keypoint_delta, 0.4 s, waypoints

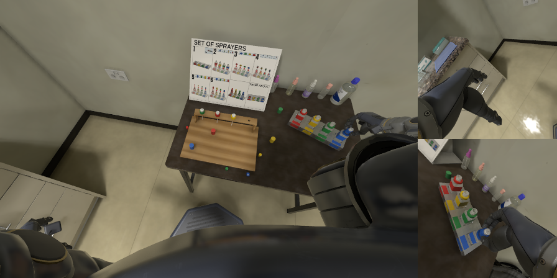R 622 637 385, 0 100 4, -5 -4 100, 14, tips 15 32 124, 24 62 125, 6 62 125, -10 43 56, -22 42 51. L -453 578 -13, 0 100 0, 79 0 -61, 96, tips 15 12 123, 21 -106 124, 4 -106 125, -13 -107 122, -28 -104 102. Base. Camera 742, 0 88 47, 100 0 0

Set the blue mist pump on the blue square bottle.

R496502501491500516516501481t502518494i498490497m500492497r500500500l500500500 L500500500 B500500500
